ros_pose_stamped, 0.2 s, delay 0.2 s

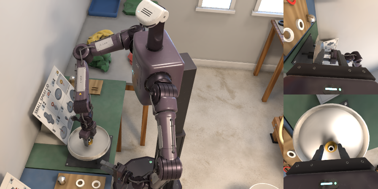R 395 8 97, 0 0 -100, -60 -80 0, 48. L 348 227 160, 74 -67 0, 0 0 100, 41. Base. Camera 440 1072 1476, -22 -69 -69, -97 25 5
right_pose: {position: {x: 0.3947, y: 0.0085, z: 0.0970}, orientation: {x: 0.949, y: -0.316, z: 0.001, w: 0.001}}
right_gripper: {position: 0.0478}
left_pose: {position: {x: 0.3475, y: 0.2275, z: 0.1604}, orientation: {x: 0.646, y: 0.286, z: 0.286, w: 0.647}}
left_gripper: {position: 0.0409}
base: {forward: 0.0000, left: 0.0000, turn_left: 0.000}

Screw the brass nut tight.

right_pose: {position: {x: 0.3938, y: 0.0079, z: 0.0974}, orientation: {x: 0.994, y: 0.108, z: 0.001, w: -0.002}}
left_pose: {position: {x: 0.3474, y: 0.2273, z: 0.1604}, orientation: {x: 0.646, y: 0.286, z: 0.286, w: 0.647}}
